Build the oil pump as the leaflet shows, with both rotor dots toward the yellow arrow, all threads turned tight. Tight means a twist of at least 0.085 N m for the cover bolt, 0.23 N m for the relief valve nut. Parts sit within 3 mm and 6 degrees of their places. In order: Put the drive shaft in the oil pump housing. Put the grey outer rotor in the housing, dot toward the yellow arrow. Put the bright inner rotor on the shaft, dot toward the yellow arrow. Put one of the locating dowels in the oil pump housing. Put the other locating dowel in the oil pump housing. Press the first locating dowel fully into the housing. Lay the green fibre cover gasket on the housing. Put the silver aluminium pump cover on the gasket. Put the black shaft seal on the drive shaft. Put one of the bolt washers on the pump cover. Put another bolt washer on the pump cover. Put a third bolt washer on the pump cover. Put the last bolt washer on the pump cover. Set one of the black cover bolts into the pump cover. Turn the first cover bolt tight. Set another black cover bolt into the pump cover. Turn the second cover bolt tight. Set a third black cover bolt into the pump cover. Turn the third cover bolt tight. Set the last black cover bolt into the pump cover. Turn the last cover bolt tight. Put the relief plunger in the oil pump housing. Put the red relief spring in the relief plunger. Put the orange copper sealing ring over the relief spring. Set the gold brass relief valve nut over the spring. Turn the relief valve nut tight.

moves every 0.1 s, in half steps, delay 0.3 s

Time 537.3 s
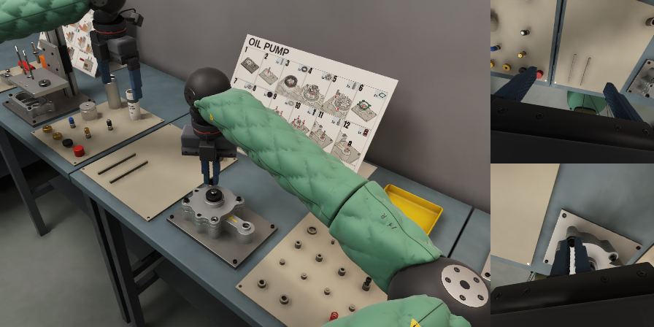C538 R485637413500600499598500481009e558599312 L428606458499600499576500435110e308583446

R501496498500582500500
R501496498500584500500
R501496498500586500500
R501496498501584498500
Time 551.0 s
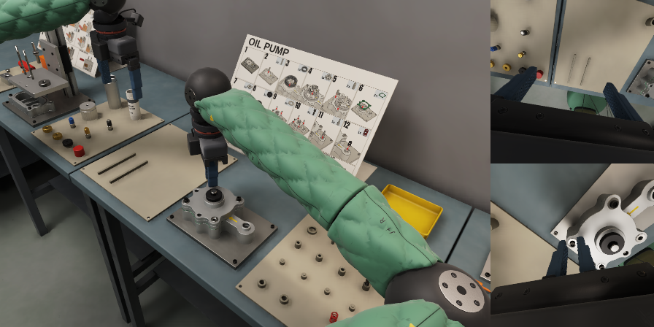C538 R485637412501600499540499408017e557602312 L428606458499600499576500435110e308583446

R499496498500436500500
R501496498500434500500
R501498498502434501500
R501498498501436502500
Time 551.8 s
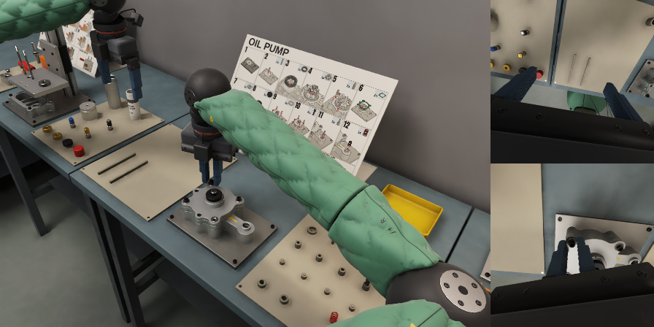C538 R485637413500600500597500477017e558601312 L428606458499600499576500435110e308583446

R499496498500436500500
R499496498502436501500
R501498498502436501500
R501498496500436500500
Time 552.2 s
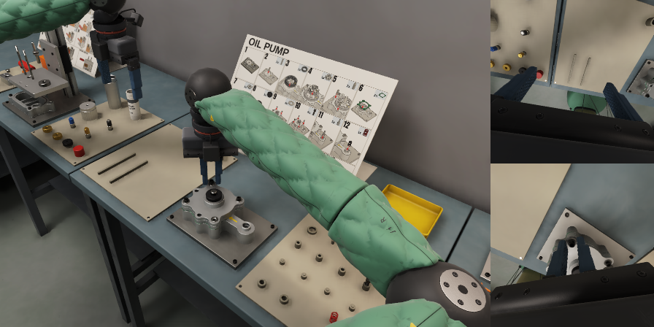C538 R485637413500600500597500523017e558601312 L428606458499600499576500435110e308583446

R501496496500434500500
R501496498500434500500
R501496498500436500500
R499498498500436500500
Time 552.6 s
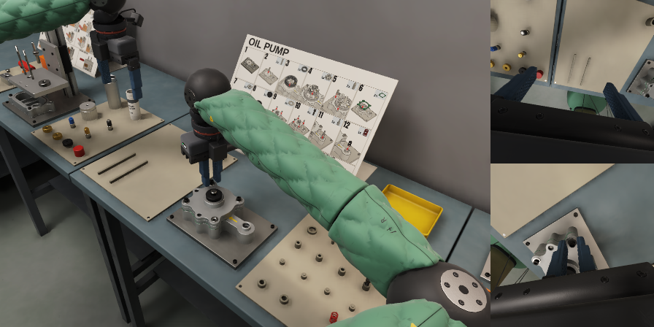C538 R484637413500600500577500564017e558601312 L428606458499600499576500435110e308583446

R499498498500450500500
R501496498500474500500
hold
R501496498
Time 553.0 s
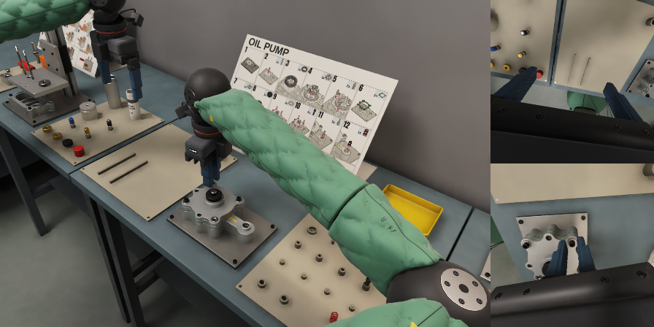C538 R484637413500600500540500592017e558601312 L428606458499600499576500435110e308583446

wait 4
R501498498500500500497
R501498498500500500497
hold
R499496498502500501497
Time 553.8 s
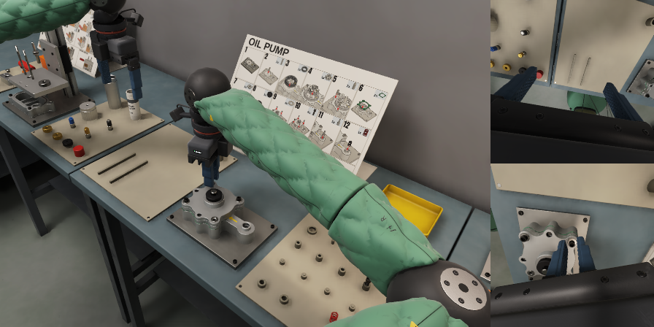C538 R484637413500600500534500594017e558600312 L428606458499600499576500435110e308583446

hold
R501496498500500500497
hold
R501498498
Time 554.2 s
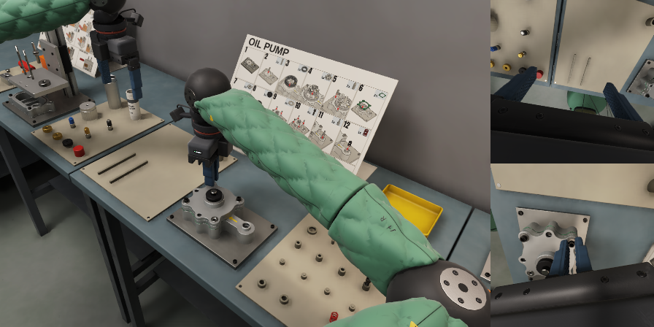C538 R484637414500600500534500594011e558601312 L428606458499600499576500435110e308583446

hold
hold
hold
hold
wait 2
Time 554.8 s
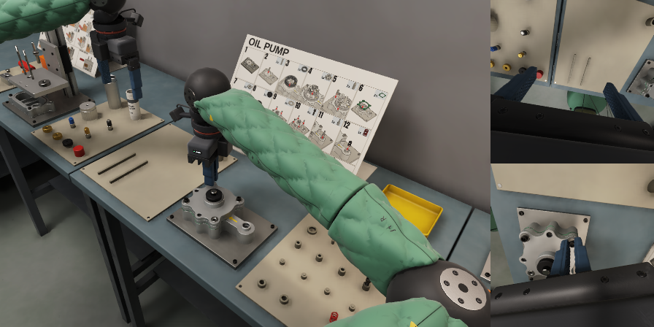C538 R484637413500600500534500594009e558600312 L428607458499600499576500435110e308583446

hold
R501496496
hold
hold
hold
R499496498
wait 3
R501496498500506500500
R501496498500534500500
R501496498502564501500
R501496498502580501500
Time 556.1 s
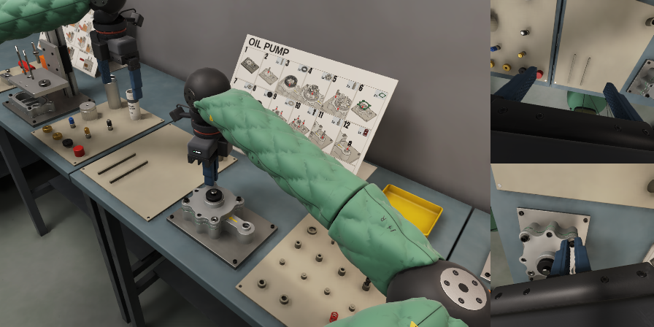C538 R484637413500600500535500594009e558600312 L428606458499600499576500435110e308583446

R501496498500584500500
R501496498500584500500
R499496498500584500500
R499496496500582500500
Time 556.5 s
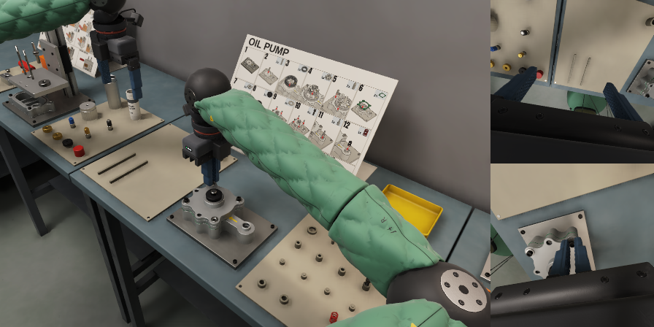C538 R484637413500600500576500565009e558601312 L428606458499600499576500435110e308583446

R499496496500584500500
R499496496501584498500
R501496498501582498500
R501496498500582500500
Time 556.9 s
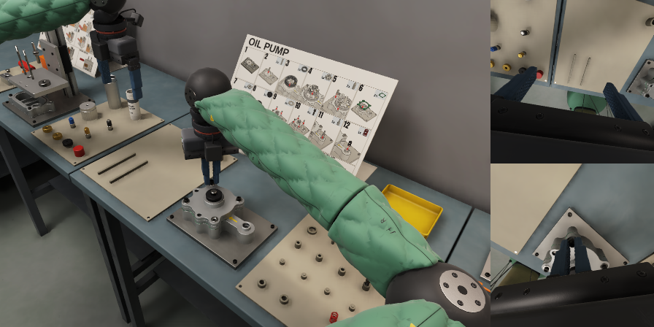C538 R485637413500600500600500510009e558601312 L428607458499600499576500435110e308583446

R501498498500582500500
R501498498500584500500
R501498498500584500500
R501498496500584500500
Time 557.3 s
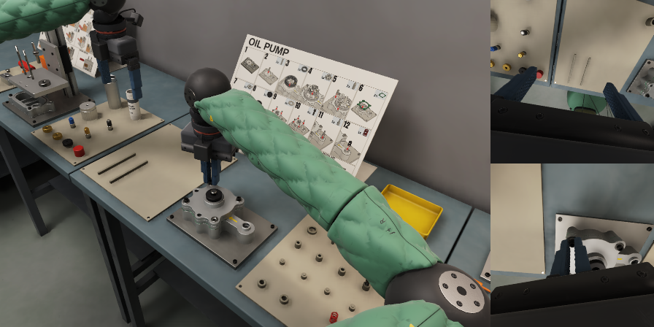C538 R485637412501600500588499453009e557602312 L428606458499600499576500435110e308583446

R501498496500584500500
R501496496500584500500
R499496498500584500500
R499496498501584498500
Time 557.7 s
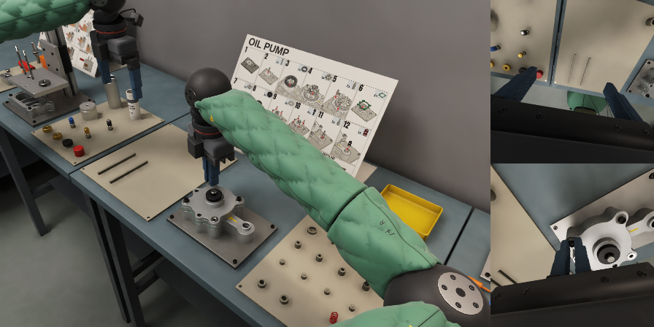C538 R485637412500600499546499411009e557603312 L428607458499600499576500435110e308583446

R499496498501582498500
R499496496500578500500
R499496496500548500500
R501496496500518500500
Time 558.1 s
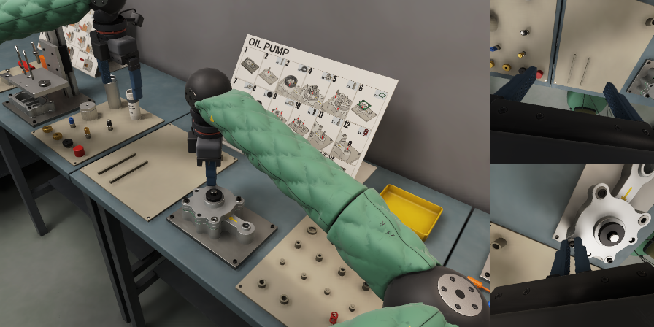C538 R484637411501600499487499401009e557603312 L428606458499600499576500435110e308583446

hold
hold
R501496498500500500507
hold
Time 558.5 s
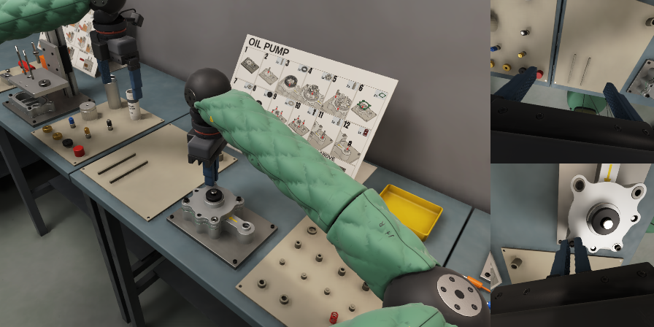C538 R484637411500600499466499406009e557604312 L428606458499600499576500435110e308583446

hold
R499498496
hold
hold
hold
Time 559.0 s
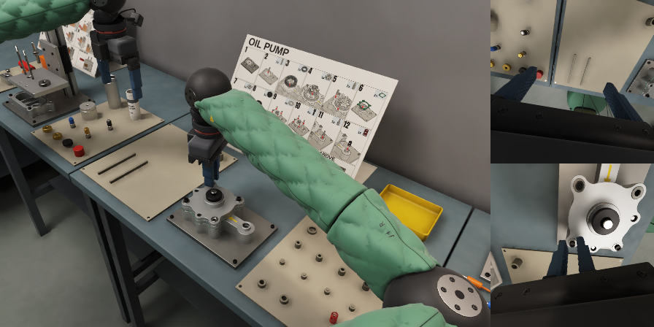C538 R484637411500600499466499406016e557603312 L428606458499600499576500435110e308583446

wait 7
R501496498500486500500
R501496498500462500500
R500496500500442500500
R499498498502434501500
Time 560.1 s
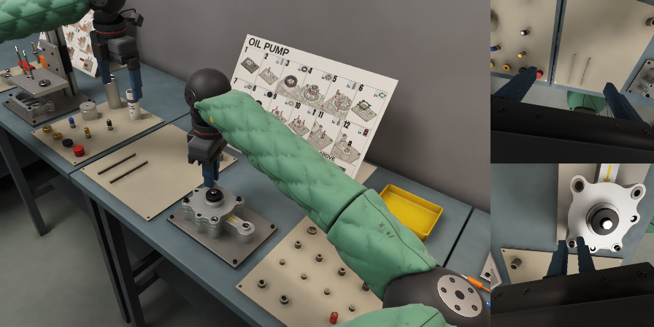C538 R484637411500600499469499405016e557603312 L428606458499600499576500435110e308583446

R499498498502436501500
R501498496500436500500
R501496498500436500500
R499496498500434500500
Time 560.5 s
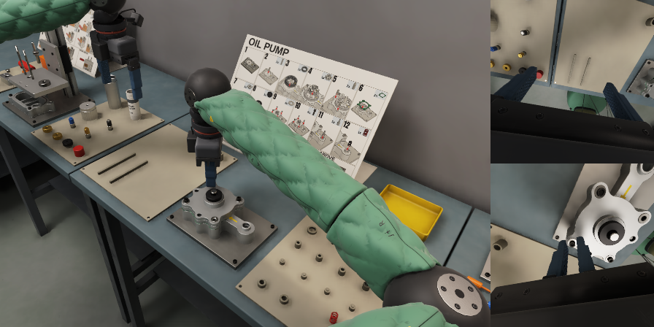C538 R484637411500600500512500401016e557603312 L428606458499600499576500435110e308583446

R499496498500436500500
R501496498500436500500
R501498498500436500500
R501498496502434501500
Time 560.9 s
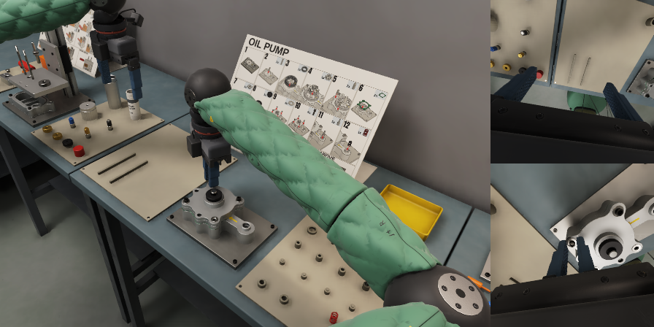C538 R485637412501600500555499417016e557603312 L428606458499600499576500435110e308583446

R499498496502434501500
R501496498500436500500
R500496500500434500500
R501496498500436500500
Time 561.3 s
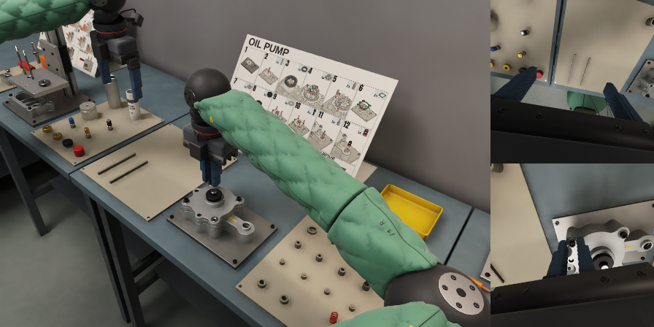C538 R485637412501600500587500450016e558602312 L428606458499600499576500435110e308583446

R499498496500436500500
R499498496500436500500
R499498498499434502500
R501496498499434502500
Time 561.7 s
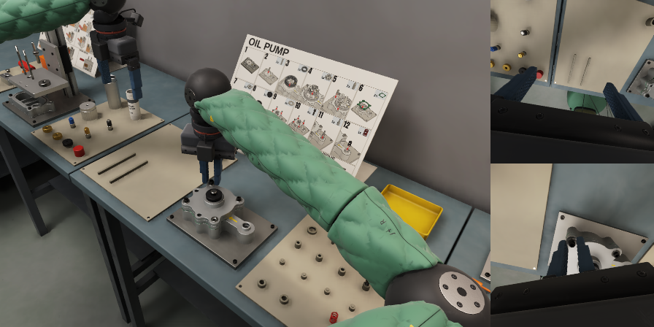C538 R485637413501600500600499494016e558602312 L428606458499600499576500435110e308583446

R501496498500436500500
R501496498502436501500
R499498498502436501500
R501498498500436500500
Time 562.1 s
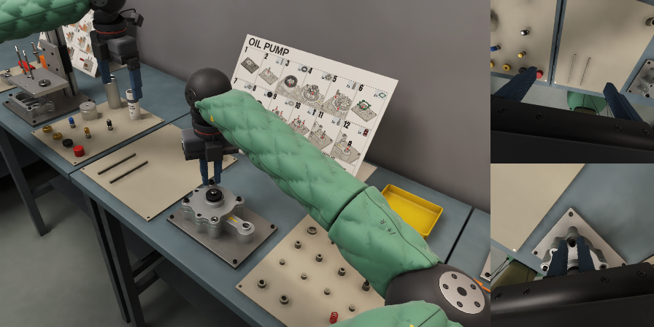C538 R485637413500600500592500540016e558602312 L428606458499600499576500435110e308583446

R501498498500434500500
R499496498500436500500
R499498496500436500500
R501496496500450500500
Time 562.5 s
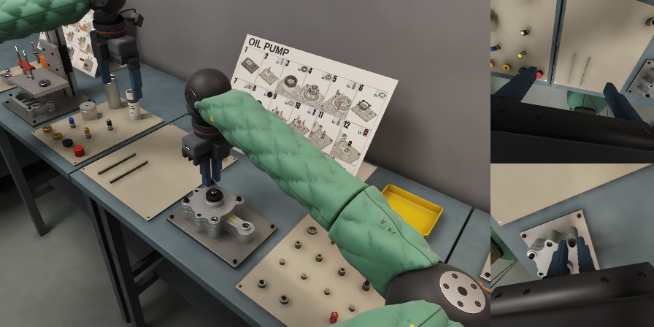C538 R484637414500600500564500577016e558601312 L428606458499600499576500435110e308583446

hold
R501496498500494500500
hold
hold
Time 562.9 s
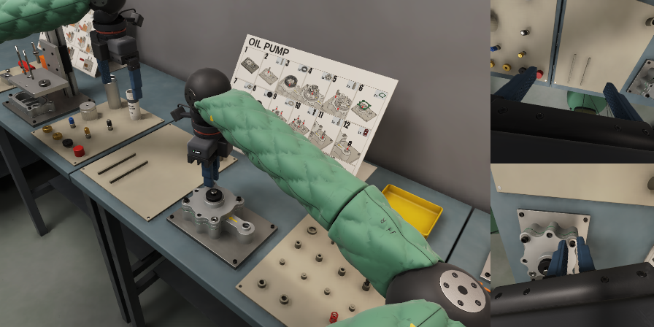C538 R484637413500600500534500594016e558601312 L428606458499600499576500435110e308583446

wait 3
R501498498502500501497
R501498498502500501497
R501498498500500500497
R499496498500500500497
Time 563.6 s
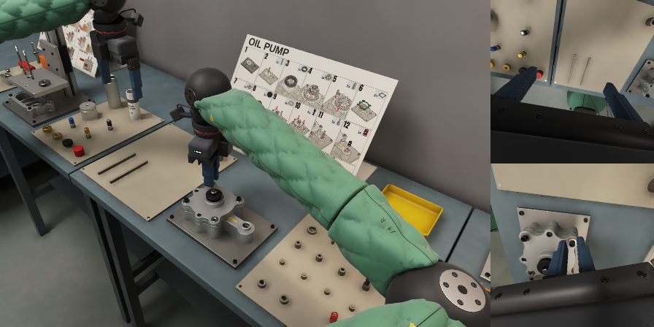C538 R484637413500600500534500594015e558601312 L428606458499600499576500435110e308583446

R499496498500500500497
hold
R501498498500500500497
hold
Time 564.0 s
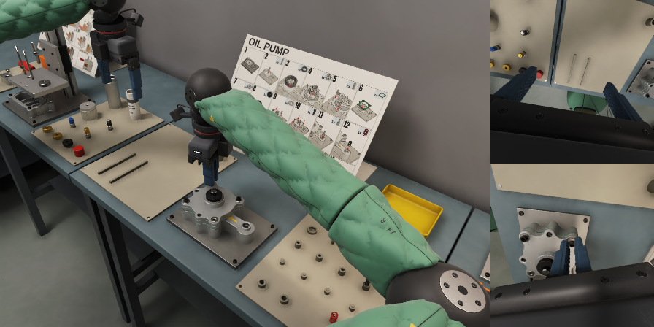C538 R484637413500600500534500594009e558601312 L428606458499600499576500435110e308583446

hold
hold
hold
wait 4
R501496496
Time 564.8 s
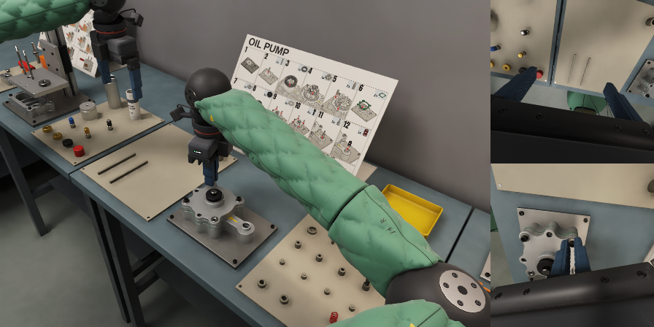C538 R484637413499600500534500594008e558601312 L428607458499600499576500435110e308583446

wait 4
R499496498
hold
hold
R501496498500514500500
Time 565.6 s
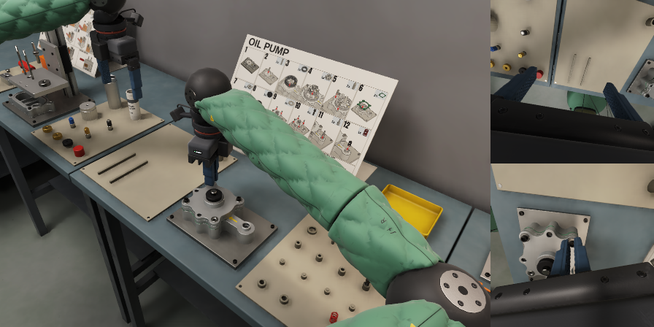C538 R484637413499600500534500594008e558601312 L428606458499600499576500435110e308583446

R501496498500538500500
R501498498500556500500
R501498498500550500500
R499498498500526500500
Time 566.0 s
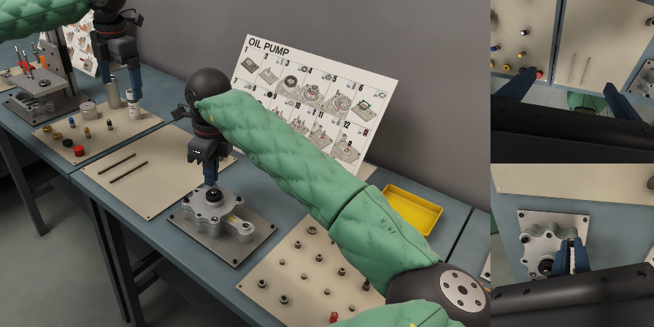C538 R484637413500600500545500589008e558601312 L428606458499600499576500435110e308583446

hold
hold
R499498498502500501509
hold
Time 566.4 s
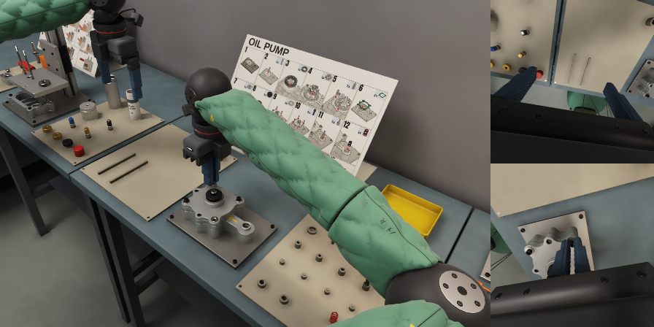C538 R484637413500600500564500577008e558602312 L428606458499600499576500435110e308583446

R501498498500500500500
hold
R501496496
hold
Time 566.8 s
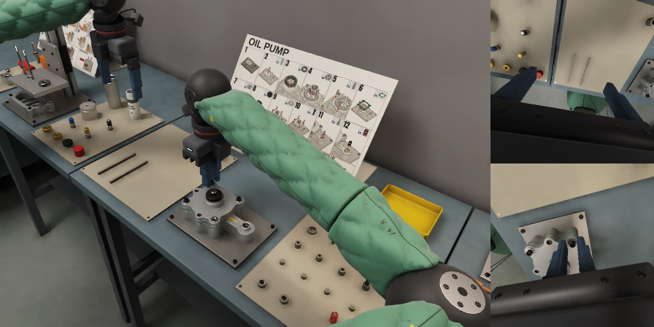C538 R484637413500600500564500577017e558602312 L428606458499600499576500435110e308583446

hold
hold
hold
hold
hold
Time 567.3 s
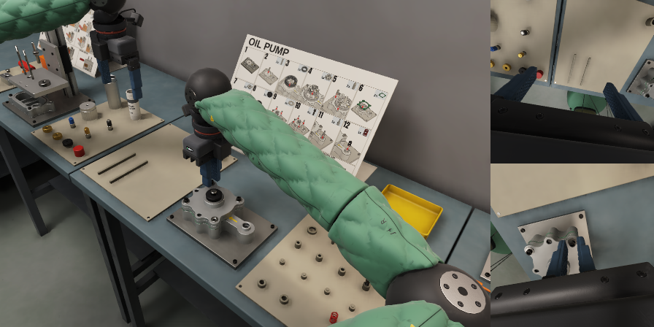C538 R484637413500600500564500577017e558602312 L428606458499600499576500435110e308583446

R501500498
R500502500502498501500
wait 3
R499496496500500500495
hold
hold
R501498498500500500497
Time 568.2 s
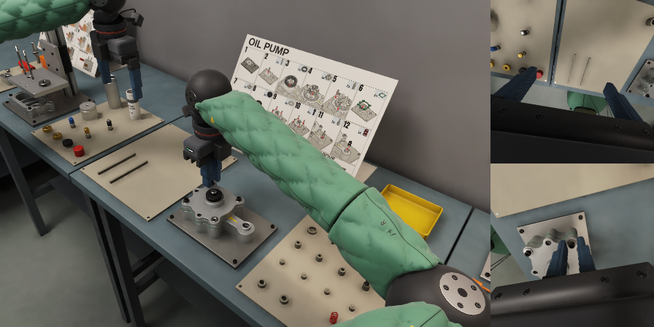C538 R484638414499600501563500577017e558602312 L428606458499600499576500435110e308583446

hold
R501498498500500500497
hold
hold
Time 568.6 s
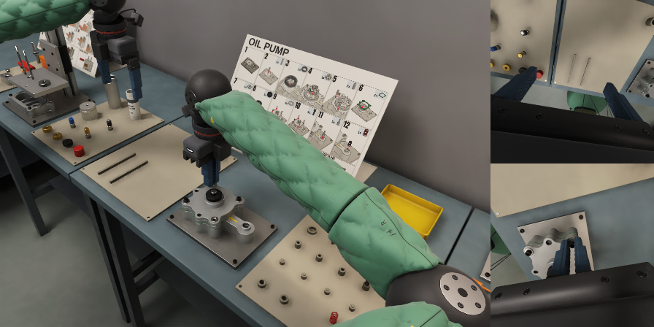C538 R484637413499600500563500577009e558602312 L428606458499600499576500435110e308583446

hold
hold
hold
hold
hold
hold
R499496498
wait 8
R499496498500506500500
R501496498500518500500
R501496498500530500500
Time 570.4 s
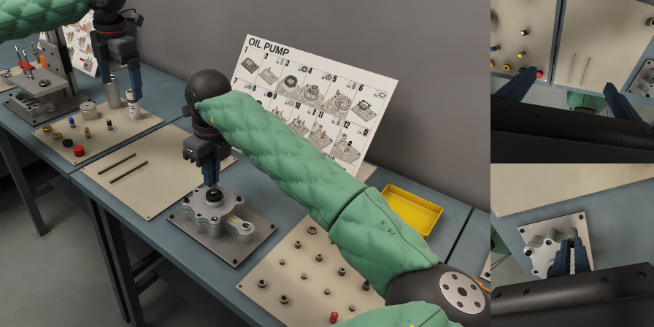C538 R484637413500600500564500577008e558602312 L428606458499600499576500435110e308583446

R501496498500534500500
R501496498502532501500
R501496498502532501500
R501496498500534500500
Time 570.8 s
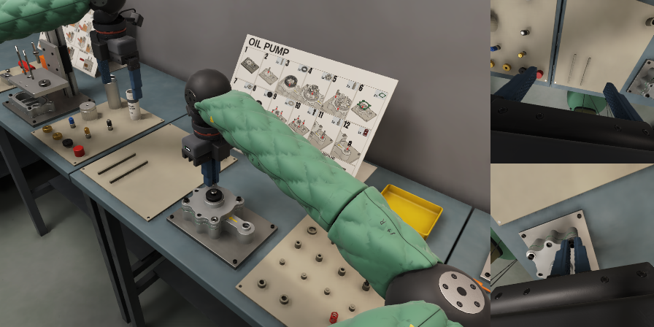C538 R484637413500600500576500565008e558602312 L428606458499600499576500435110e308583446

R501496498500532500500
R501496498500532500500
R501496496500532500500
R501496496500532500500
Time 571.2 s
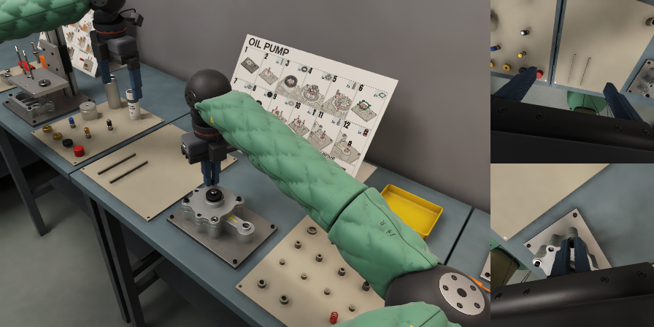C538 R484637413500600500589500546008e558602312 L428606458499600499576500435110e308583446

R501496496500532500500
R499496498500532500500
R499496498500532500500
R499496498500532500500
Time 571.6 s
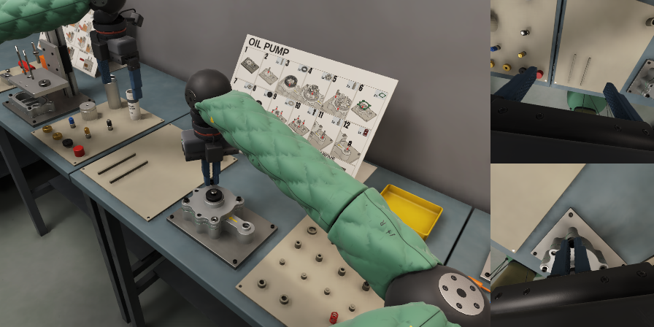C538 R485637413500600500597500524008e558603312 L428607458499600499576500435110e308583446

R499496498500532500500
R499496498500532500500
R501496498500532500500
R501496498500526500500
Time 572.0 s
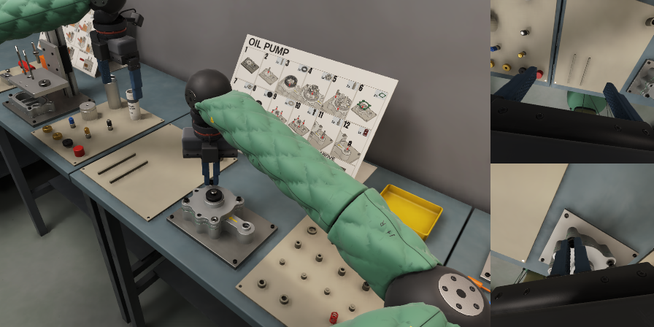C538 R485637413500600500600500501008e558603312 L428606458499600499576500435110e308583446

hold
hold
hold
R499496498500518500500
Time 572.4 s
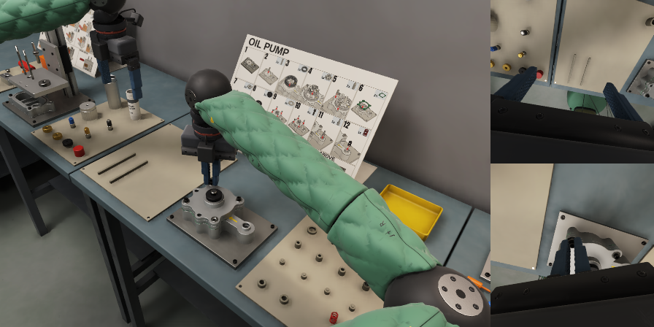C538 R485637413500600500599500484008e557603312 L428606458499600499576500435110e308583446

R499496498500548500500
R499496498500572500500
R501496496500580500500
R501496496500582500500
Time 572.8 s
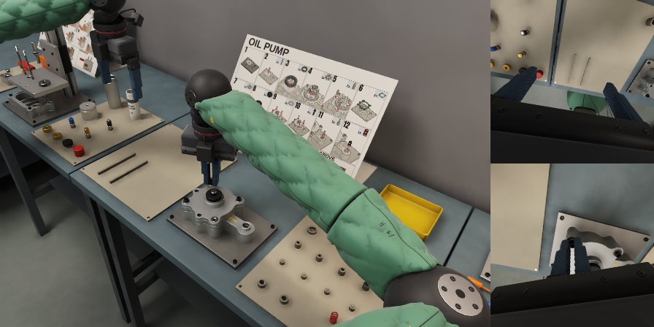C538 R485637413500600500595500469008e557603312 L428606458499600499576500435110e308583446

R501496496500580500500
R499496498500582500500
R499496498500582500500
R499496498500582500500
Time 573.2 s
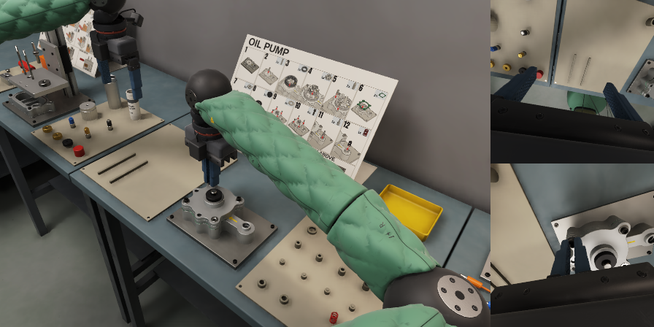C538 R485638412500600500563500423008e557604312 L428607458499600499576500435110e308583446

R501496496500580500500
R501496496500582500500
R501496496500580500500
R501496498500564500500
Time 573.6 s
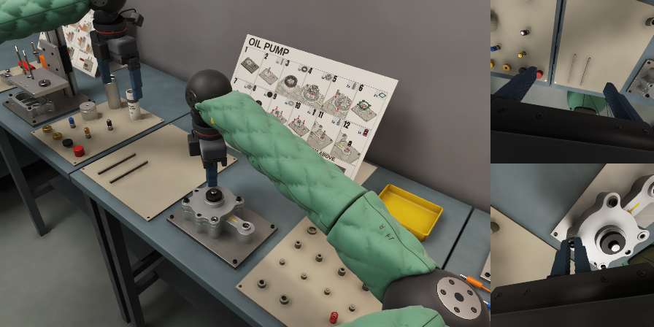C538 R484638412500600500510500400008e557605312 L428606458499600499576500435110e308583446

R501496498500534500500
hold
hold
R501498498500500500507
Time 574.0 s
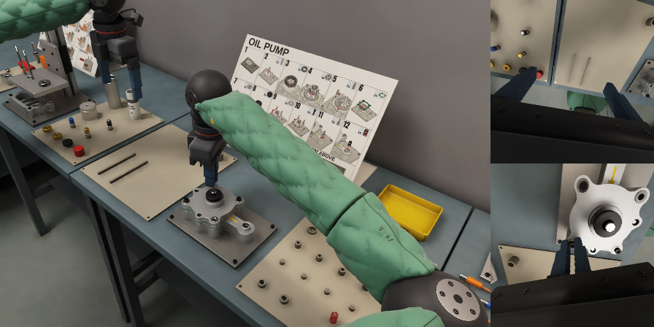C538 R484638411500600500467500406008e557605312 L428606458499600499576500435110e308583446

hold
hold
hold
hold
hold
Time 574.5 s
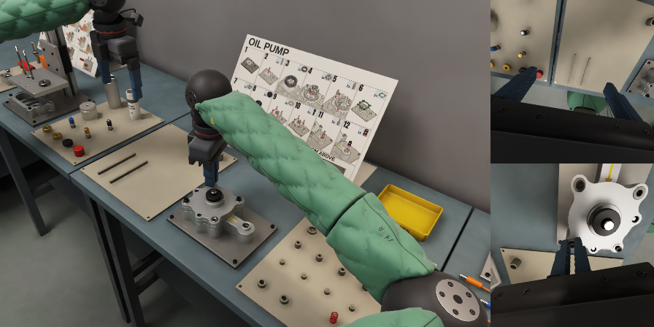C538 R484638411500600500466500406015e557605312 L428606458499600499576500435110e308583446

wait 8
R499496498500486500500
R499496498500462500500
R499496496500442500500
R501498496502436501500
